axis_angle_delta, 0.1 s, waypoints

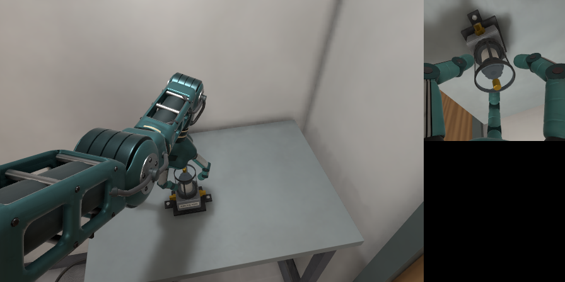R 463 -341 125, 7 -18 -98, 35 -92 19, 63, tips 0 -41 152, 34 20 152, -34 20 152. Base. Camera 13 -185 716, 63 -33 -71, -47 -88 -1

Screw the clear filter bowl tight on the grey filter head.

position: 0.0 0.1 0.0; rotation: 0.00 0.00 1.00 55.2; gripper: 6.4; thumb: 0.0 -0.1 0.0; index: 0.0 0.0 0.0; middle: 0.0 0.0 0.0
base: 0.0 0.0 0.0
